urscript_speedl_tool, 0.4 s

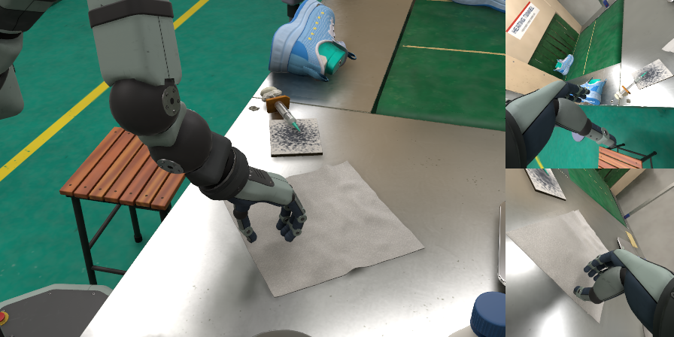R -4 513 575, 2 100 0, 94 -2 35, 30, tips 13 18 104, 18 61 105, 4 61 105, -10 61 102. L -108 307 941, 0 100 0, -90 0 -43, 81, tips 13 10 103, 18 -89 104, 3 -89 105, -11 -90 102. Camera 543, -3 58 81, 100 5 0

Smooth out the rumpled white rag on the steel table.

speedl(in_tool([0.046, -0.005, 0.022, 0.00, 0.00, 0.00]), a=5) # right
rq_move(160) # right
set_thumb([0.000, 0.000, 0.000]) # right
set_index([0.000, 0.000, 0.000]) # right
set_middle([0.000, 0.000, 0.000]) # right
set_ring([0.000, 0.000, 0.000]) # right
speedl(in_tool([0.000, 0.000, 0.000, 0.00, 0.00, 0.00]), a=5) # left
rq_move(0) # left
set_thumb([0.000, 0.000, 0.000]) # left
set_index([0.000, 0.000, 0.000]) # left
set_middle([0.000, 0.000, 0.000]) # left
set_ring([0.000, 0.000, 0.000]) # left
